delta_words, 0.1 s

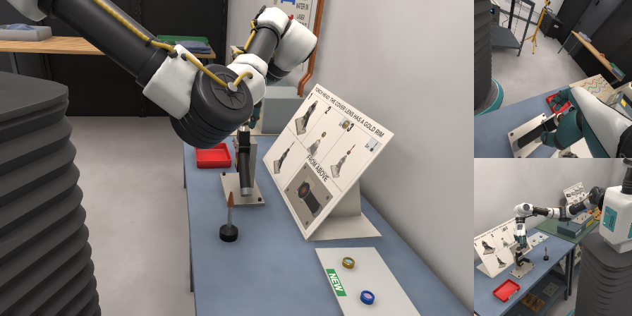R 29 282 806, -7 100 -4, -71 -2 71, 51, tips 15 14 125, 24 80 126, 6 80 126, -10 40 66, -21 39 60. Base. Camera 507, 3 43 90, 100 -6 0

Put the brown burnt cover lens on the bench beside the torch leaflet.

R right 8 up 8 away 36 tipaway 2 cw 4 tipright 2 open 1t500500500i500500500m500500500r500500500l500500500 B500500500
